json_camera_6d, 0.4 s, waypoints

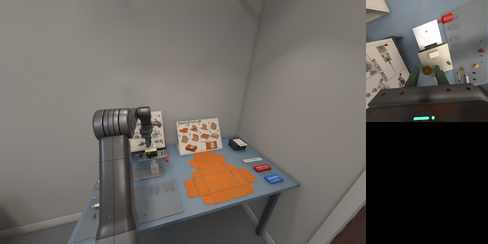R -234 148 838, 0 92 40, 1 40 -92, 40. Camera 707, 0 -92 -40
{"arm": {"position": [-0.234, 0.148, 0.838], "rotation": [1.000, -0.007, 0.012, 0.014, 0.396, -0.918], "gripper": 0.040}}

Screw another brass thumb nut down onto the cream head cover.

{"arm": {"position": [-0.234, 0.138, 0.831], "rotation": [1.000, -0.008, 0.014, 0.016, 0.398, -0.917], "gripper": 0.040}}
